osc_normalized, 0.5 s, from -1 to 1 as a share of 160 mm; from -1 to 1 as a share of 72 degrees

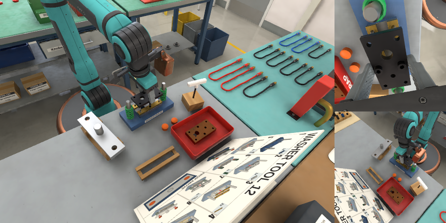R 470 139 99, -3 17 -98, -99 -14 0, 56. Camera 892 -63 575, -51 37 -77, 52 85 6

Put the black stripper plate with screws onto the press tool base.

[-0.001, -0.005, -0.023, 0.000, 0.000, 0.000, 0.17]
